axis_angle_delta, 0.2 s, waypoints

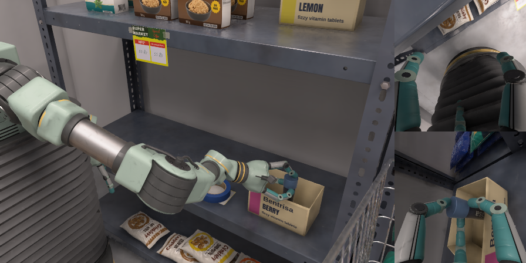R 507 -661 592, 67 -64 -38, -27 26 -93, 37, tips 0 -28 146, 22 12 146, -22 14 146. L 313 -16 442, 0 0 -100, 0 -100 0, 142, tips 0 82 147, 71 -41 147, -71 -41 147. Camera -273 -903 1207, 71 51 -49, 58 -82 -2

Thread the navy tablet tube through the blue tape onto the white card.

right position: 0.3 0.0 3.2; rotation: 0.99 -0.08 -0.09 0.1; gripper: 2.2; thumb: 0.0 1.2 -0.5; index: -1.2 -0.7 -0.6; middle: 1.2 -0.9 -0.6
left rotation: -0.71 -0.70 -0.05 0.1
